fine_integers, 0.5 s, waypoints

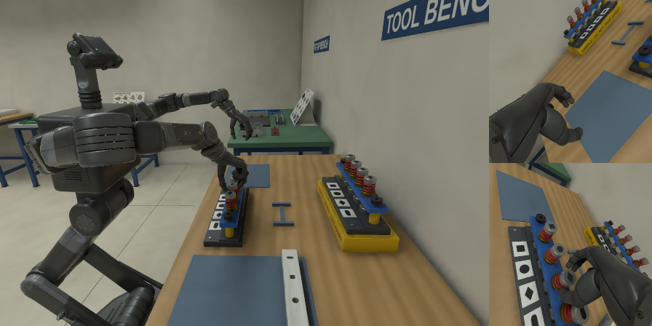R 469 -38 976, 1 0 -100, 72 70 1, 44, tips 15 17 124, 24 76 126, 6 76 125, -10 40 62, -22 39 56. L 456 418 1022, 0 0 -100, -96 29 -1, 50, tips 15 -14 124, 24 -80 125, 6 -80 125, -10 -40 66, -21 -39 60. Base. Camera 591 -853 1359, -9 93 -35, 100 8 -4
46925,-3829,97591,12213,28865,120,4407,1496,1709,12403,2358,7602,12575,630,7629,12524,-978,3970,6223,-2186,3920,5579,45584,41762,102153,-18713,25210,-75,5040,1540,-1431,12423,2368,-7968,12484,630,-7974,12476,-984,-4029,6616,-2144,-3881,5984,0,0,0

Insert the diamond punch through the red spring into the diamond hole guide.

46921,-3930,99387,12215,28862,121,4418,1470,1719,12404,2346,7608,12577,626,7638,12521,-980,4041,6529,-2133,3861,5938,45583,41764,102157,-18704,25199,-73,5018,1539,-1403,12422,2365,-7971,12482,633,-7981,12474,-986,-4033,6618,-2160,-3882,5959,2,1,-1
